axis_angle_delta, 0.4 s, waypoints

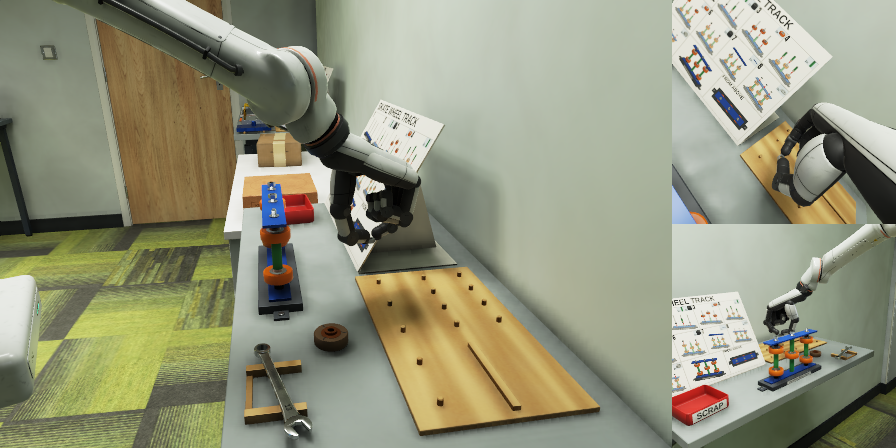R 689 -191 898, 5 0 -100, 100 2 5, 0, tips 24 51 154, 26 78 157, 9 63 91, -15 60 82, -31 59 74. Base. Camera 313 -785 1192, 43 83 -35, 88 -47 -2

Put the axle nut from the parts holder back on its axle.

position: -8.1 4.2 5.7; rotation: -0.01 0.06 -1.00 7.7; gripper: 0.0; thumb: 0.1 0.3 -0.1; index: 0.0 -0.4 -0.2; middle: 0.0 0.0 0.0; ring: 0.0 0.0 0.0; little: 0.1 0.0 0.0
base: 0.0 0.0 0.0
